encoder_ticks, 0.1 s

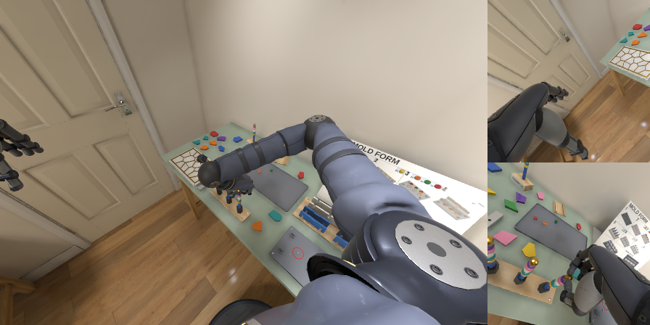R joints 84 37 -104 114 66 -111 160, 452 -220 147, 1 0 -100, 13 -99 0, 2, tips 17 34 106, 19 58 108, 6 44 65, -10 42 58, -21 41 52. L joints 77 37 -35 106 55 -115 43, 549 218 438, 0 0 -100, -100 0 0, 96, tips 15 12 123, 21 -106 124, 4 -106 125, -13 -107 122, -28 -104 102. Torso joints 751. Base. Head -31 44. Camera 122 -41 668, 62 -37 -69, -51 -86 0
3007,2473,866,3346,2798,784,3873,2,17,34,106,19,58,108,6,44,65,-10,42,58,-21,41,52,2921,2466,1645,3257,2674,743,2532,96,15,12,123,21,-106,124,4,-106,125,-13,-107,122,-28,-104,102,751,0,0,2048,1697,2543

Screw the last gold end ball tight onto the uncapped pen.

3014,2467,861,3338,2813,784,3876,0,18,36,105,19,54,107,6,45,65,-10,41,58,-21,41,52,2922,2465,1645,3256,2675,743,2531,96,15,12,123,21,-106,124,4,-106,125,-13,-107,122,-28,-104,102,751,0,0,2048,1699,2544
